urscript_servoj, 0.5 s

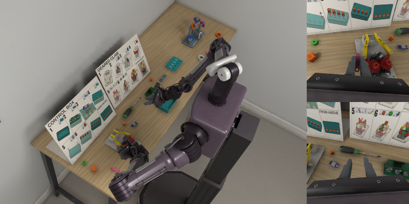R joints 55 70 -114 120 17 -39 -104, 434 -216 120, 69 16 -70, 23 -97 0, 32. L joints 56 53 -122 115 22 -46 -105, 414 128 82, 65 -22 -73, -32 -95 0, 11. Torso joints 863. Base. Camera 35 915 1674, 18 -58 -79, -88 -45 13
servoj([0.9684, 1.2270, -1.9966, 2.0923, 0.2988, -0.6785, -1.8181]) # right
rq_move(182) # right
servoj([0.9841, 0.9271, -2.1248, 1.9987, 0.3891, -0.8072, -1.8249]) # left
rq_move(229) # left
set_torso([0.863])
set_base([0.000, 0.000, 0.0000])

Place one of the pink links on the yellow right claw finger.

servoj([0.9696, 1.2295, -1.9961, 2.0955, 0.2971, -0.6792, -1.8182]) # right
servoj([1.1148, 0.8251, -2.0606, 1.9523, 0.0634, -0.6260, -1.7816]) # left
rq_move(254) # left
set_base([0.000, 0.000, 0.0001])
